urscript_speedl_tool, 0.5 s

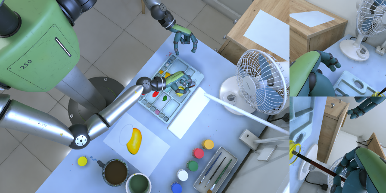R 200 923 265, 83 33 -44, 49 -7 87, 0, tips 18 36 106, 19 53 108, 7 45 63, -10 43 55, -22 42 51. L 186 934 452, 14 62 -77, -98 0 -18, 62, tips 15 -8 124, 23 -85 125, 6 -86 125, -10 -40 66, -21 -38 59. Camera 1066, -1 97 24, 100 1 0

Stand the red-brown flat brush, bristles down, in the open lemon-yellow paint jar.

speedl(in_tool([0.048, -0.004, 0.014, 0.01, 0.07, 0.00]), a=5) # right
rq_move(254) # right
set_thumb([0.000, 0.000, 0.000]) # right
set_index([0.000, 0.000, 0.000]) # right
set_middle([0.000, 0.000, 0.000]) # right
set_ring([0.000, 0.000, 0.000]) # right
set_little([0.000, 0.000, 0.000]) # right
speedl(in_tool([0.000, 0.000, 0.000, 0.00, 0.00, 0.00]), a=5) # left
rq_move(91) # left
set_thumb([0.000, 0.000, 0.000]) # left
set_index([0.000, 0.000, 0.000]) # left
set_middle([0.000, 0.000, 0.000]) # left
set_ring([0.000, 0.000, 0.000]) # left
set_little([0.000, 0.000, 0.000]) # left
